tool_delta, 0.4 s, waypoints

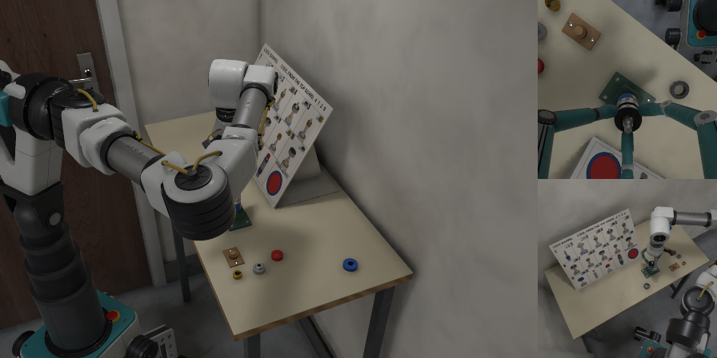R -83 777 970, 0 100 1, -47 -1 88, 29, tips 0 -20 199, 19 11 199, -18 10 199. Base. Camera 875, 0 61 79, 100 0 0

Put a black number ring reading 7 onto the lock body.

R500500506500499501485t500510497i487492495m512493496 B500500500
